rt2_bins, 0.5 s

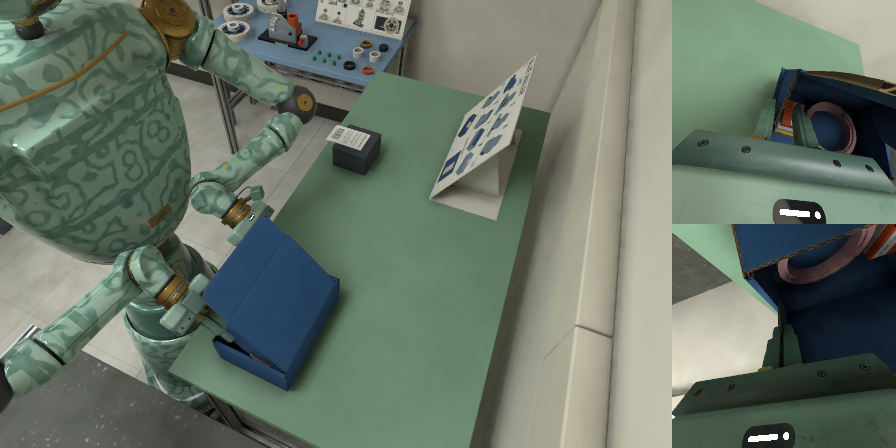R 402 -113 919, 82 6 -56, -3 100 6, 2. L 382 107 914, 82 9 -57, 15 -99 6, 24. Base. Camera 772 -327 1726, -32 54 -78, 87 50 -1

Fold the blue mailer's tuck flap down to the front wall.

0 128 128 128 128 128 128 247 105 135 145 129 123 120 199 128 128 128
